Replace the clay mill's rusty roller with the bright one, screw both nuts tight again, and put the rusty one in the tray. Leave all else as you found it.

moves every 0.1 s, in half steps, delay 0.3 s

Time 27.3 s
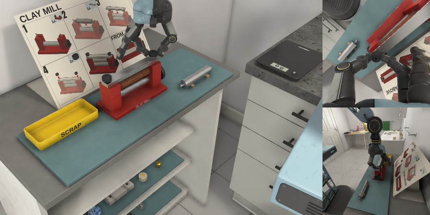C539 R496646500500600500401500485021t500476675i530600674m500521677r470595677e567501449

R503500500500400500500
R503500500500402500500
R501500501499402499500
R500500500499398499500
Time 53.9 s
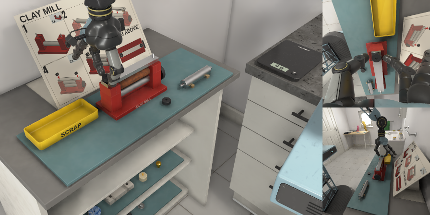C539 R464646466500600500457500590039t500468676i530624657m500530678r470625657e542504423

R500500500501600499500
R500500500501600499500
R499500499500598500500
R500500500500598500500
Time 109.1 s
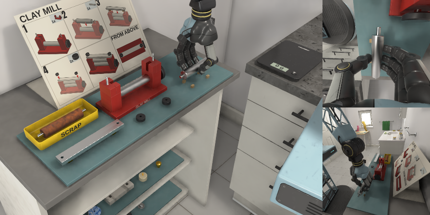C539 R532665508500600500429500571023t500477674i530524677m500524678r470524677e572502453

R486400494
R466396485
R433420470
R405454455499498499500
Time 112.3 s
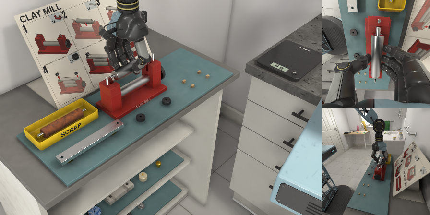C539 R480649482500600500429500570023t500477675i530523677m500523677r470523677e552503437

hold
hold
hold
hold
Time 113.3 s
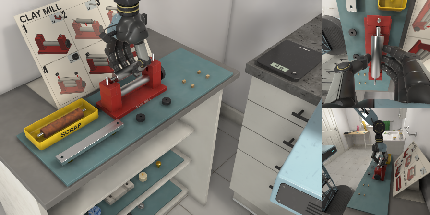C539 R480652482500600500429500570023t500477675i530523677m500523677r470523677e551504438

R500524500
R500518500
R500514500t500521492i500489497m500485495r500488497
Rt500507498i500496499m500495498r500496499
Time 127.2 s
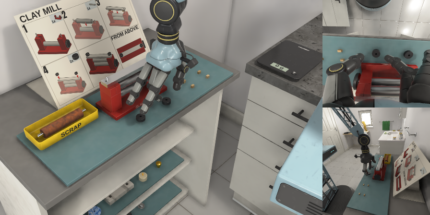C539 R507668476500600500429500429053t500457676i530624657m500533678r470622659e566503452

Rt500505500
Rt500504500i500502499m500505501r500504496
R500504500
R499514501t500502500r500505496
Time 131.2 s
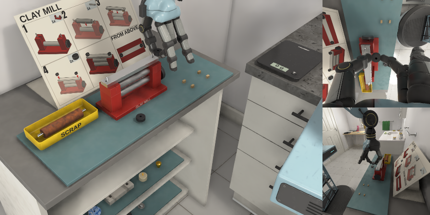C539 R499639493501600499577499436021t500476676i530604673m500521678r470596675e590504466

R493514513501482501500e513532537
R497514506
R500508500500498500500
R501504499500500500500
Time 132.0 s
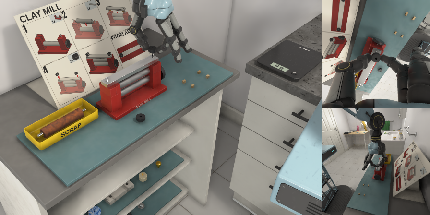C539 R496642499500600500592500460021t500476676i530604673m500521678r470595677e592513477

R503504503
R501506501
R500506500
R500506500
R500504500
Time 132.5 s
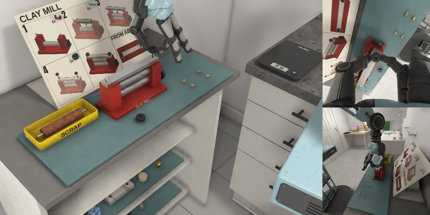C539 R496642500500600500592500460021t500476676i530604673m500521678r470595677e592513477

R500504500
R500506500
hold
hold
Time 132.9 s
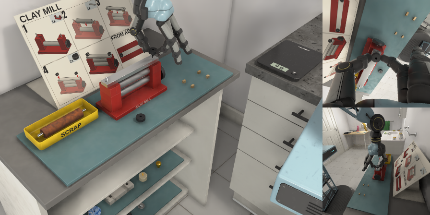C539 R496644500500600500592500460021t500476676i530604673m500521678r470595677e592514477

hold
R500502500
R500508500
R500510500
R500508500
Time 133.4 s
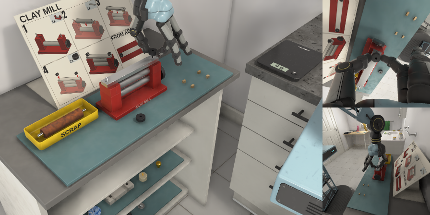C539 R496644500500600500592500460021t500476676i530604673m500521678r470595677e592514478

hold
R500504500500506500500
R500504500500540500500
R500504500500576500500
R499504499500596500500
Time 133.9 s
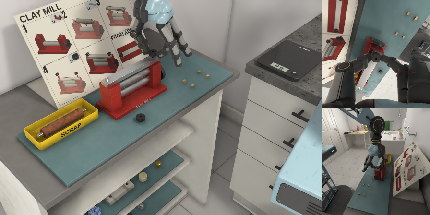C539 R496646500500600500592500460021t500476676i530604673m500521678r470595677e591515478

R500504500500600500500
R500504500500602500500
R500504500500604500500
R501504501500606500500
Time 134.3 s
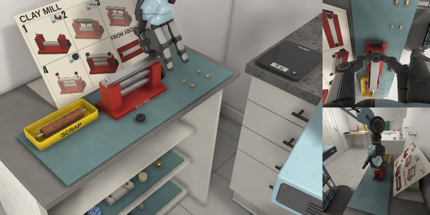C539 R496646500500600499560500420021t500476676i530605672m500521678r470595677e586510471

R501504501501606499500
R500502500501606499500
R500502500500604500500
R501502501500602500500
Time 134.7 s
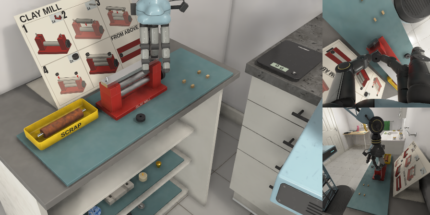C539 R496646500499600499490499400021t500476675i530605672m500521678r470595677e580505463

R501502501500600500500
R501502501501600499500
R501502501501602499500
R501502501500602500500
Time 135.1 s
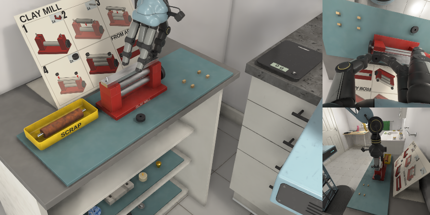C539 R496646500499600500427499432021t500476675i530605672m500521678r470595677e574503456

R501502501500600500500
R501502501500600500500
R501502501500600500500
R501502499500600500500e477498478
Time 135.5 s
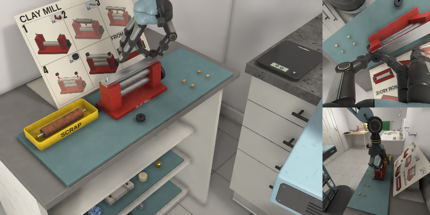C539 R496646500499600500400499498021t500476675i530605672m500521678r470595677e568501449

R501502499499600499500
R501502501499600499500
R500502500500600500500
R500502500501598499500
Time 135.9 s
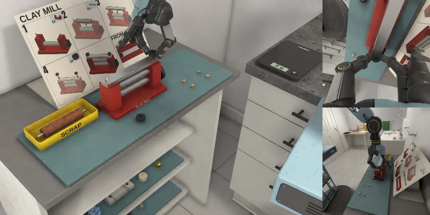C539 R496646500499600500423499563021t500477675i530605672m500521678r470595677e563500444

R500502500500598500500
R500502500500600500500
R503502500500600500500
R501502499499600499500
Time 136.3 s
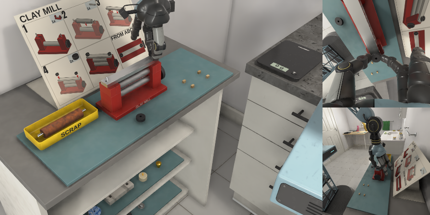C539 R496646500500600500483500598021t500476675i530605672m500521678r470595677e558500438

R500502500499600499500
R500502500500600500500
R500502500500598500500
R500502500500598500500
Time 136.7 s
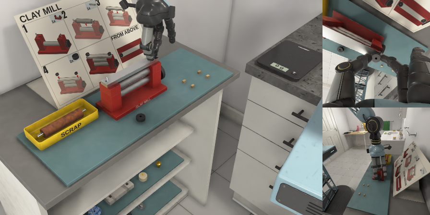C539 R496646500500600500552500586021t500476676i530605672m500521678r470595677e552501433

R500502500500600500500
R500500500501600499500
R500502500500600500500
R500502500500602500500
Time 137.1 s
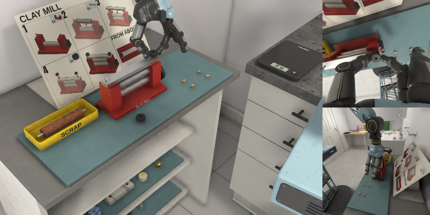C539 R496646500500600500595500531021t500476676i530605672m500521678r470595677e546502427

R500500500500604500500
R500502500500604500500e468516472
R500502500500598500500t500510497i500502499m500484495
R501502501500570500500t500503499i500501500m500494498
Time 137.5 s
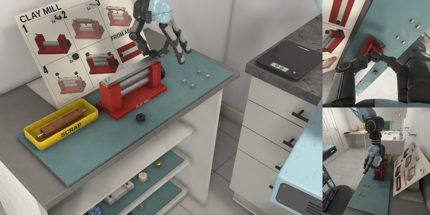C539 R496646500500600500592500460021t500476676i530605672m500521678r470595677e539505420

R499502501501538499500t500499500m500501500e477514481
R501500501500514500500
Rt500499500
R501502501t500499500m500500499
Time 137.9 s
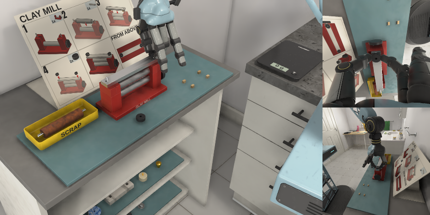C539 R496646500500600500554500416022t500476676i530606672m500522678r470595677e534508415

Rt500497500i500502499m500503500r500502499
Rt500493500i500508495m500507500r500511494
Ri500512492m500508500r500517491
Rt500496500i500509494m500505500r500522486
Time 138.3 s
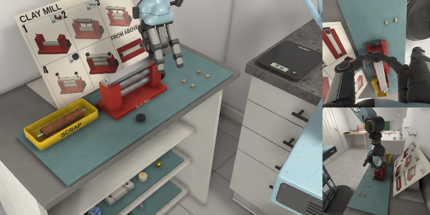C539 R496646500500600499551500414026t500474676i530605673m500523678r470595677e534508415

R500500500500490500500i500512490m500501500
R500500500500456500500i500510492r500511491
R500500500500418500500i500509492r500510492
R500498500500398500500i500508493r500508493
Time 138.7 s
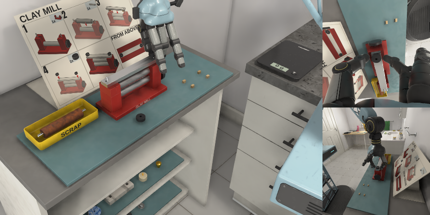C539 R496646500500600500551500414039t500468676i530615665m500530678r470615666e534508415

R500498500500396500500i500505496
R500500500500398500500i500505496r500502498
R501500499500400500500i500502498
R501500499500400500500i500501499r500501499
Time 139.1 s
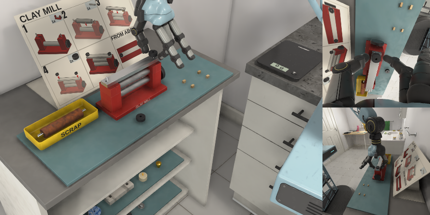C539 R496646500500600500590500456038t500468676i530622660m500529678r470623659e540505421

R500498500500400500500i500501499
R500498500499400501500
R500500500499402501500
R500500500500402500500
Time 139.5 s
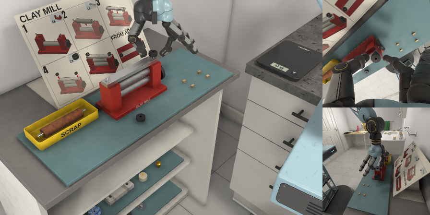C539 R496646500501600500596499526038t500468676i530623659m500529678r470624657e546503427

R500498500500402500500
R500498500500400500500
R501500501499400501500
R500500500499402501500
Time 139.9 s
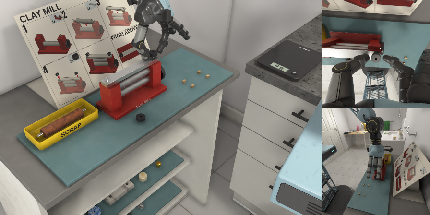C539 R496646500501600500556499583038t500468676i530623659m500529678r470624657e552501432

R501500499500402500500
R501500499500402500500
R501500499500400500500
R500500500499400501500
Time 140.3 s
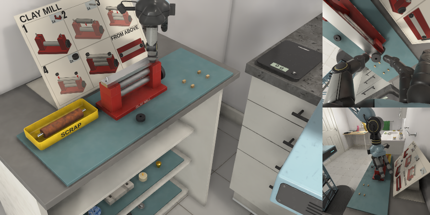C539 R496646500500600500488500599038t500468676i530623658m500529678r470624657e557500438

R500500500500402500500
R500500500500402500500
R500500500500402500500
R501500501499400499500
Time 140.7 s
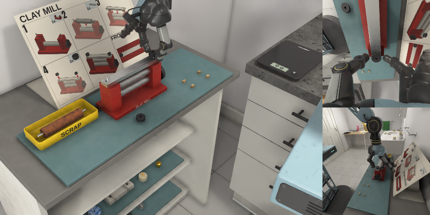C539 R496646499500600500426500567038t500468676i530623658m500529678r470624657e563500444

R500500500499400499500
R500500500500402500500
R500500500499402501500
R501500501499402501500
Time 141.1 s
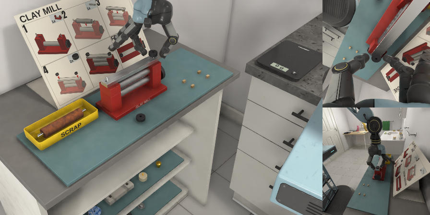C539 R496646500500600500400500502038t500468676i530623658m500529678r470624657e568501450

R500500503500402500500
R500500500500400500500e531512536
R500500497500398500500
R500500500500398500500
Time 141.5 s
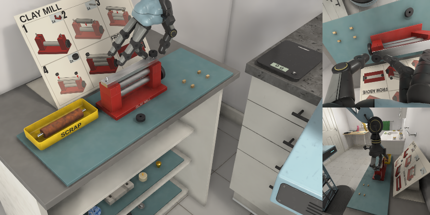C539 R496646500500600500423500437038t500468676i530623658m500529678r470624657e573503456

R500500500500398500500
R500500500500400500500
R501500501500402500500
R500500500500402500500
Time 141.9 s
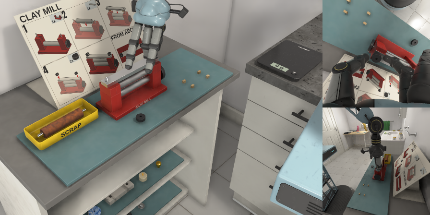C539 R496646500500600500485500401038t500468676i530623658m500529678r470625657e579505463

R499500499500400500500
R500500500499400501500
R501502501497406500500t500502500m500499500
R501500501500434500500t500505500m500496500
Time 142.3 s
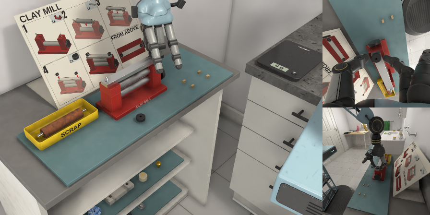C539 R496646500500600500553500415038t500468676i530623658m500529678r470625657e585509470

R499500499500464500500
R499500496500486500500t500505500m500496500
Rt500505500m500496500
Rt500505500m500496500
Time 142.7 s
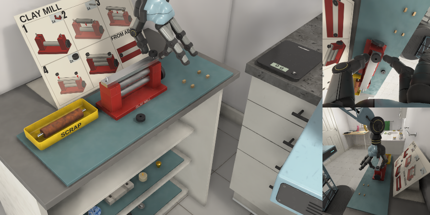C539 R496646500500600500590500457034t500471676i530623658m500528678r470624657e590513476

Rt500502500m500496500
Rt500499500m500496500
R500500500500508500500t500503499i500501499m500497499
R500500500500540500500t500509497i500499501m500489496r500495504
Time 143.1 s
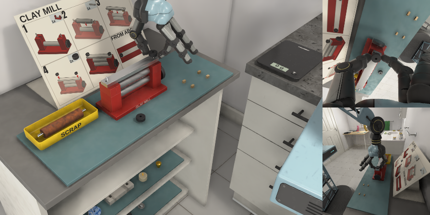C539 R496646500500600500592500461025t500475676i530623658m500523678r470624657e590513476

R500500500500576500500t500515495i500495504m500482493r500493506
R500498500500596500500t500516494i500491507m500480492r500493506
R500498500500600500500i500491507m500480492r500492506
R500498500500600500500i500492506r500492506
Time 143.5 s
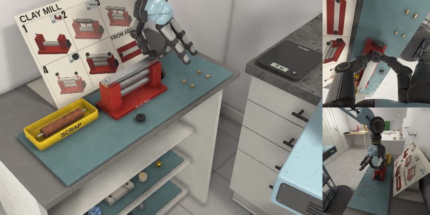C539 R496646500500600499583500445023t500476676i530622659m500522678r470622659e587511473

R500498500500602500500i500492505r500492506
R500498500501602499500t500514495i500492505m500479492r500492505
R500498500501604499500i500492505r500492505e473484468
R500498500500604500500i500492505r500492505
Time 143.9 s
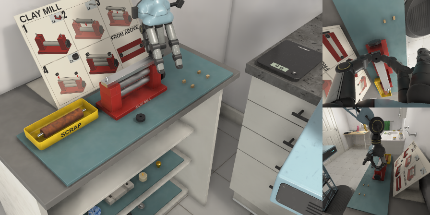C539 R496646500500600499527500404021t500477675i530612667m500521677r470613666e581507466

R500498500500602500500r500492505
R500498500500600500500i500496502r500492504
R500498500500600500500r500496502
R500498500500600500500r500497501
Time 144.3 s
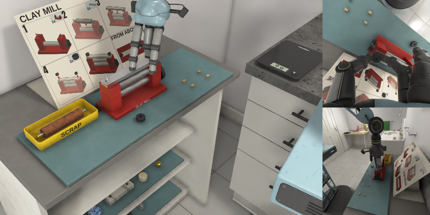C539 R496646500499600500454499411021t500477675i530602673m500522677r470604672e576504459

R500498500501600499500i500498501r500497501
R500498500501598499500
R500498500500598500500
R500498500500600500500
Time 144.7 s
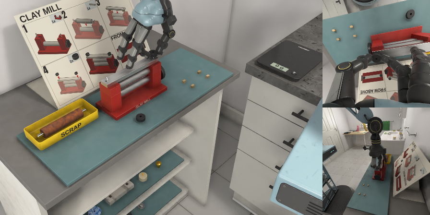C539 R496646500499600500407499463021t500477675i530600675m500521677r470598675e570502452

R500498500500600500500
R499498501500600500500
R499498501500600500500
R500498500500600500500
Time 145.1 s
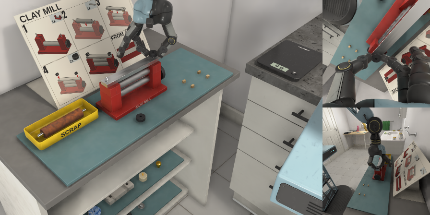C539 R496646500500600500405500533021t500477675i530598675m500521677r470595676e564501446

R500498500501598499500
R500500500501598499500
R500500500500598500500
R500498500500600500500
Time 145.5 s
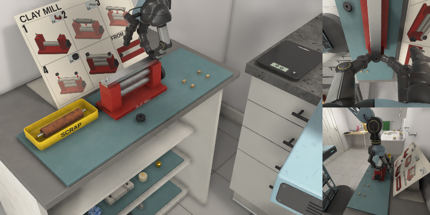C539 R496646500500600500450500587021t500477676i530598675m500521677r470595676e559500440

R500498500500600500500
R500498500500600500500
R500498500500600500500
R500498500500598500500
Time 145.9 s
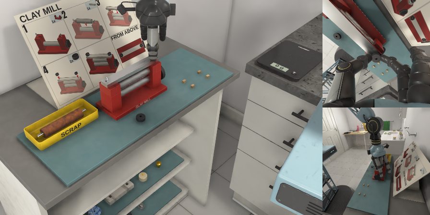C539 R496646500500600500519500598021t500477676i530598675m500521677r470595676e553501434

R500498500500598500500
R501498501500600500500
R501500501500600500500
R500498500501600499500
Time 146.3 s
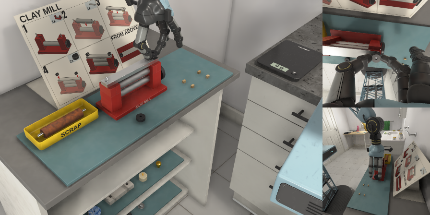C539 R496646500500600500578500562021t500477676i530598675m500521677r470595676e548502428

R500498500500598500500e474510472
R500500500500598500500
R500498500500600500500
R500498500499602499500
